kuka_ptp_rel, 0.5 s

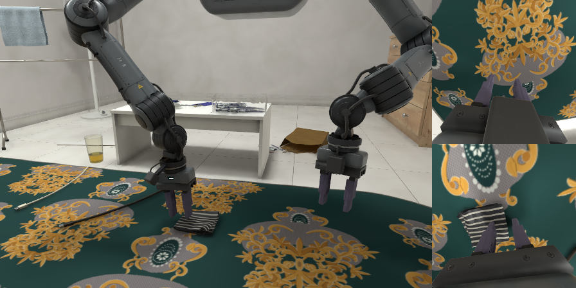R joints 57 26 -123 85 -35 -23 -33, 315 -135 177, 0 9 -100, -5 -99 -9, 36. L joints 1 41 -34 103 -64 -53 79, 316 249 258, 8 -4 -100, -41 -91 0, 44. Torso joints 9. Base. Camera 977 156 584, -92 -26 -29, -27 96 -1

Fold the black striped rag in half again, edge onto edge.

R: PTP_REL {A1 0.01, A2 -2.72, A3 0.52, A4 -1.26, A5 -4.70, A6 -1.80, A7 3.24}
L: PTP_REL {A1 -0.01, A2 0.21, A3 0.15, A4 0.03, A5 -0.11, A6 0.15, A7 0.01}
